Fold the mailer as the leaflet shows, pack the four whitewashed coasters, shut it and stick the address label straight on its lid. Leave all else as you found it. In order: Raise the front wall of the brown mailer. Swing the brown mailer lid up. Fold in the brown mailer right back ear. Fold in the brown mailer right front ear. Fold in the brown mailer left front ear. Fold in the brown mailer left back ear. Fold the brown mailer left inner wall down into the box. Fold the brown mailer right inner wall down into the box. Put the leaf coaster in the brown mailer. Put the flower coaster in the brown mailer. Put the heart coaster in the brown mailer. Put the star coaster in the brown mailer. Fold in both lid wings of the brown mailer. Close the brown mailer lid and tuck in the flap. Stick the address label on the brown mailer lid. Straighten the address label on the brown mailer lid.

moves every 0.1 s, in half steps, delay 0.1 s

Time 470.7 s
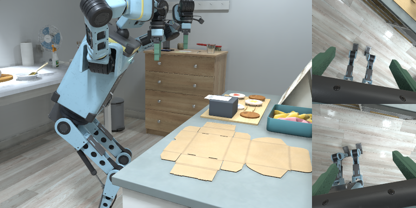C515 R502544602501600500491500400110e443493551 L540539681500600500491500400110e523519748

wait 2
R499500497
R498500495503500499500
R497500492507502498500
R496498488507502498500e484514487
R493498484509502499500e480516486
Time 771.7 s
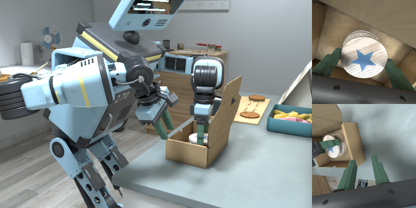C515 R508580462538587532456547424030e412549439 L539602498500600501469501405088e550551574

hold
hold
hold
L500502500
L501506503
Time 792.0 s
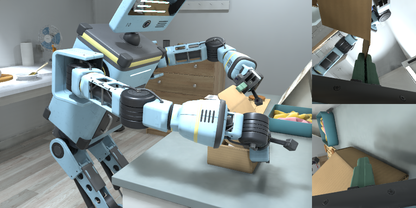C515 R583597469542557570489581442000e486560455 L568562514449501414551419469002e572537630

L488512508488500480500
hold
hold
hold
L497514501496500494500
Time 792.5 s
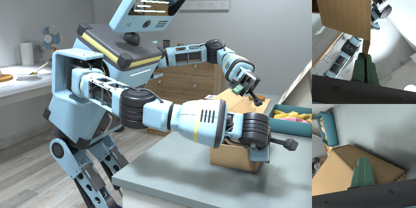C515 R583597469542557570489580442000e486560455 L567563515449501414544414473002e572539631

L495526502492500486500
L490532503488500480500e502514501
L487528506484500475500e501508503
L486526508483498472500e502512507
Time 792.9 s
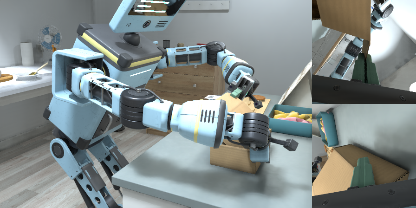C515 R583598469543557570489580442000e486560455 L565569515448501414534408479002e573542632

L489524506483500472500
L492524505483500472500
L493520506483498472500e500510504
L496514505482498469500e500504504
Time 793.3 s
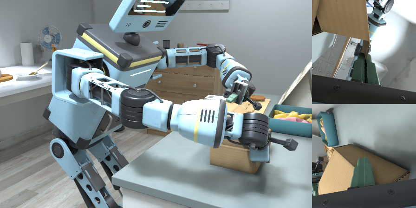C515 R583597469543557570489580442000e486559455 L562574517449501414514401490002e573545633

L499512502480500469500e500504500
L500514500482500469500e501506498
L500508496482498469500e501506498
L501512498482498469500
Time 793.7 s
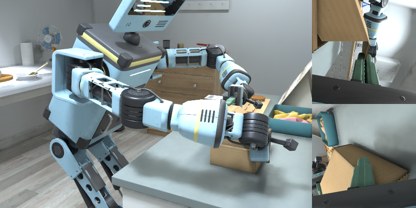C515 R583597469543557570489581442000e486560455 L562577517449501414491400504002e573546633

L503510499482500469500e501510498
L505510498482500469500e500504494
L505510498482500469500e500508496
L505510498482500469500e501514498
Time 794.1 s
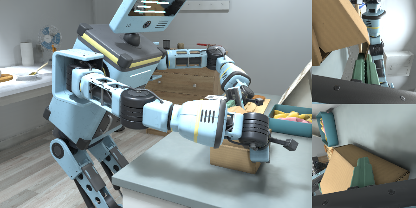C515 R583597469543557570489580442000e486560455 L563579517449501414470406517002e573548632

L506510496481498471500e500510496
L503512497481498471500e500506494
L503508497482498469500e500504496
L503514497483500472500e500508494
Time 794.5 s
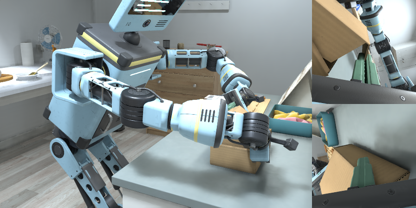C515 R583597469543557570489580442000e486560455 L564582516449501414450418528002e573549631

L507508494483500472500e500502489
L507508494484500475500e500506494
L506504496487500478500e500508496
L503504499489500483500e500510500
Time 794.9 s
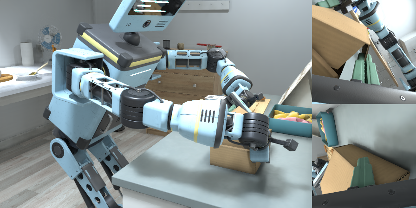C515 R583598469543557570489580442000e486560455 L565583515449501414435434537002e573550629

L503502499492498488500e500506500
L503504499494498493500e500506500
L503498499497500497500e500502500
hold
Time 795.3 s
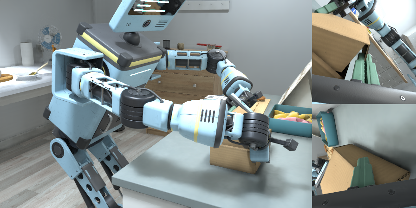C515 R583597469542557570489580442000e486560455 L565584515449501414430441540002e573551629

hold
L500500500
hold
L500500500502498505500
L497498501509498516500
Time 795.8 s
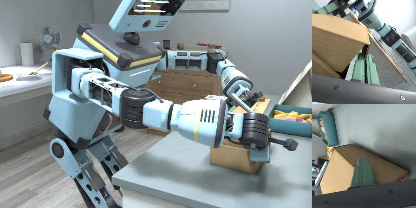C515 R583597469542557570489580442000e486560455 L565584515449501414431440540002e573550629

L497494501513498527500
L497490501516498532500
L495486502517498533500
L495486502519498533500
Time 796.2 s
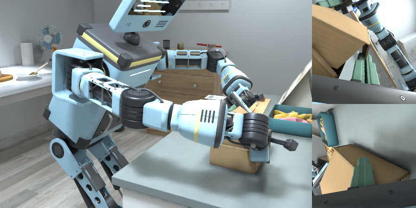C515 R583597469543557570489580442000e486560455 L564582516450500414444423532002e573548630

L497486503517498533500
L497488503518498531500
L499488502517498528500
L499490502514500525500
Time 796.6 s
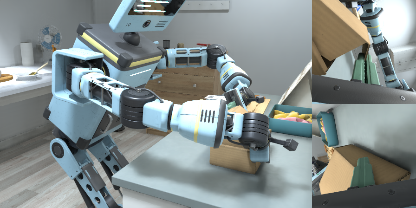C515 R583597469543557570489581442000e486560455 L563579516450501413465409520002e573543630

L499494502509500516500
hold
L500498500
L500498500500500500500
